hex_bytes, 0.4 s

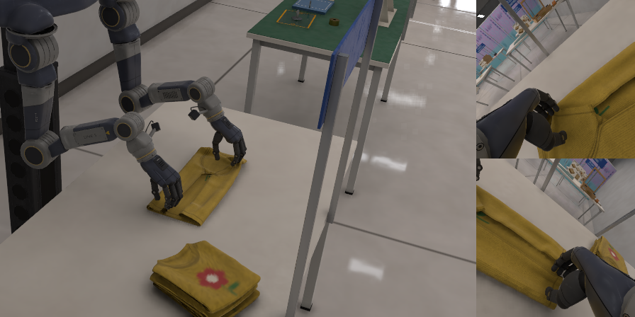R -98 1016 1490, 0 100 0, 92 0 -39, 32, tips 15 23 124, 21 71 125, 4 70 125, -13 71 121, -28 73 109. L 71 1013 1742, 0 100 0, -92 0 39, 40, tips 15 -19 125, 21 -75 125, 4 -74 126, -13 -75 122, -28 -77 109. Base. Camera 1051, 5 50 86, 99 -11 0

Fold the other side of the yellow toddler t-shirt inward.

7F980C8A6800800800AD17FE81C8008007EE8008008008008007BF8007FF7B18008088468AC80080080095A800800800800800800800800800800800800800800800800800800
